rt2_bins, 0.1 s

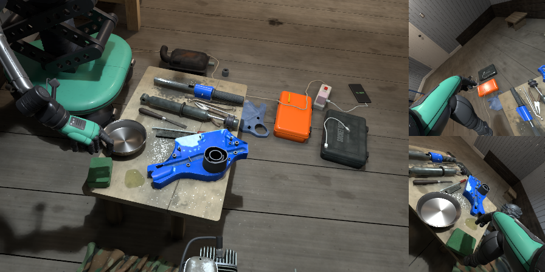R 274 -577 124, 0 1 -100, 99 11 1, 80, tips 15 1 126, 24 95 126, 6 96 125, -10 40 65, -21 39 59. L 592 -76 426, 0 0 -100, -100 0 0, 96, tips 15 12 123, 21 -106 124, 4 -106 125, -13 -107 122, -28 -104 102. Camera 590 -1219 929, 1 68 -74, 99 8 8

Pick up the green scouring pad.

0 132 127 119 128 128 128 21 128 128 128 128 128 128 128 128 128 128 128 128 128 128 128 128 128 128 128 128 128 0 128 128 128 128 128 128 128 128 128 128 128 128 128 128 128
